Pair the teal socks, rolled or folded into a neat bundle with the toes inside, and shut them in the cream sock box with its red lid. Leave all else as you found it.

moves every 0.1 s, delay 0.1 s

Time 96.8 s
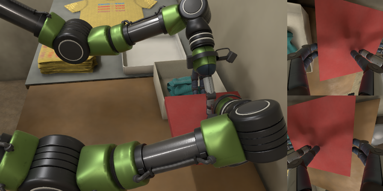C543 R545626350505595529512528405082t500451646i512550646m488550646e461604318 L542625382512595472507471405083t500549646i512449647m488449647e449602422

R489498579501498500500m500493500 L488498574499499500500m500508500
R488498579 L488498574i500508500m500508500
R489497579m500492501 L488499574
R489497579501499499500i500492501 L488498573500499500500i500508500m500509500
R489498576501499499500i500491501 L489499570
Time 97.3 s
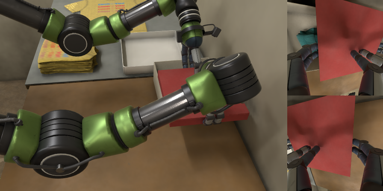C543 R542625383504596529514528405081t500451646i512550646m488550646e460603332 L538624415512595472509471405082t500549646i512451647m488451647e447605436

R490501566m500491500 L490502560i500508500
R491504553501499500500 L492505548i500509500
R493506536 L494507530m500509500
R495507521i500491500m500491500 L496507515
Ri500490500
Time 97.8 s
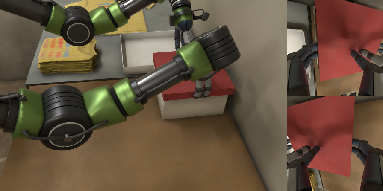C543 R539626406504596529515528405081t500451646i512549647m488549647e459598344 L534626438512595473510471405081t500549646i512451646m488451647e445603447

Rm500490500 Li500509500m500510500
R497500504
L499500498499500500500i500510500
hold
Ri500490500
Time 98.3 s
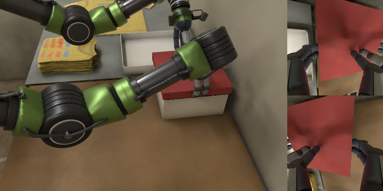C543 R539627408504596529515528405081t500451646i512549647m488549646e459598345 L534627440512596473510472405081t500549646i512451646m488451646e445604448

Rm500490500 Lm500510500
R497499503 L498500496
R497500503 L498501496
R497502502i500490500 L498504496m500511500
R497505502500500500500i500489500m500489500 L499507496
R497508502 L499510496i500510501
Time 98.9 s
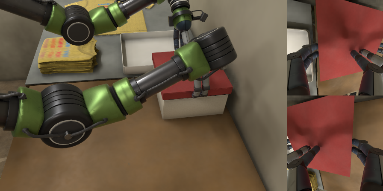C543 R539628408504596529515528405080t500451646i512549647m488549646e459599345 L534628440512595473511471405081t500549646i512451646m488451646e445604448

R497511503 L499512496498501500500
R497513503 L499514496
R496516503 L499516496i500510500
R496515503 L498516496
R497513504 L498514496i500511500
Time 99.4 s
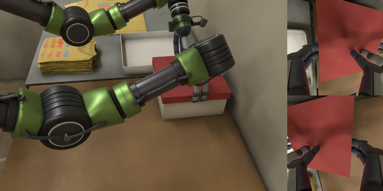C543 R539632408504596528514528405080t500451646i512548647m488548646e458600345 L534632440511595472510471405081t500549646i512451647m488452646e444604448

R497509504 L498510496
Lm500511500
hold
L499502496i500510500
hold
hold
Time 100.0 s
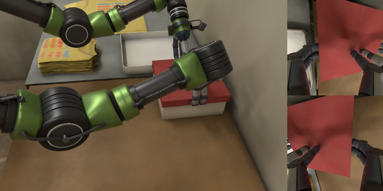C543 R539636407504596528514527405080t500451646i512548646m488548646e458601344 L534636440512595472510471405080t500549646i512452647m488452646e444606448

R497500502 L499501498
R498500500 L498501499
R498498497m500490501 L498500503
R499496494i500491500 L498497506
R499490490m500493501 L497490510i500507500m500507501
R499482487t500498500i500497500m500497500 L497483512t500502500i500502500m500503501
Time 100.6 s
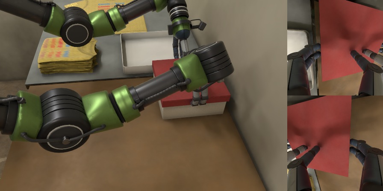C543 R539635406504596529515528405075t500451646i512543647m488543647e458601344 L534636442511595472510470405075t500549646i512457647m488457647e444605449

R498473484501500498500i500501500m500501500 L494473514500500498500i500499500m500499501
R496467481501501497500t500499500i500506500m500506500 L491467516501499497500t500501500i500494500m500494500
R489464479501502493500t500492500i500516500m500516500 L483464518501498493500t500508500i500484500m500484499
R482463476501503490500t500499500i500507500m500507499 L476463519501497490500t500501500i500492500m500492499
R475465473502504487500t500492500i500511500m500511499 L469465519502496487500t500508499i500488499m500488499
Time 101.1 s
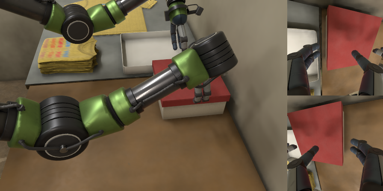C543 R538624400509595530515528405087t500446646i512550647m488550648e457603341 L531624448516595472510470405087t500554646i512449647m488450647e443604452

R472467472502504485500t500495499m500506499 L466467519502495485500t500504500i500494500m500494500
R474474476502504487500t500487500i500514500m500514500 L470474515502496487500t500513500i500487500m500487500
R480481483501503490500t500487500i500514500m500514500 L476481511501497490500t500513500i500487500m500487500
R488489490t500489500m500511500 L486489506t500511500i500489500m500489500
hold
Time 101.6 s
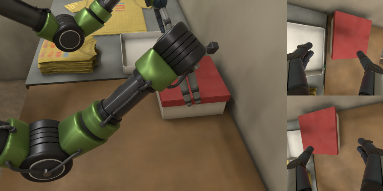C543 R529613390527591531515528405119t500432646i512567647m488567647e448616336 L521613454534591476510471405118t500568646i512433647m488433647e434614455

Ri500502500 L497498501500500499500m500498500
hold
hold
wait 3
R499500499 L500500499
hold
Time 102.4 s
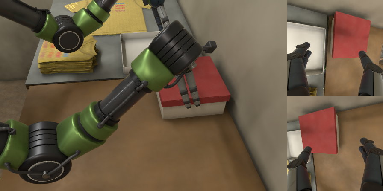C543 R529612390528591531515528405125t500428646i512571647m488570647e448617335 L520612455535590476510471405125t500572646i512429647m488430647e433615455

R499500499 L500500499
L499500499
hold
hold
R499500500
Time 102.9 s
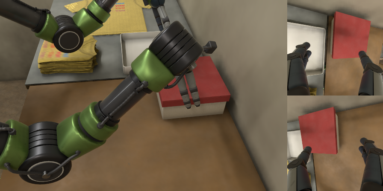C543 R529612389528591531515528405125t500428646i512571647m488570647e448617335 L520613455535590476510471405125t500572646i512429647m488430647e433615455

hold
hold
hold
hold
hold
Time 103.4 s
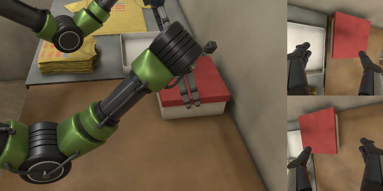C543 R529612389528591531515528405125t500428646i512571647m488570647e448617335 L520613455535590476510471405125t500572646i512429647m488430647e433615455

done
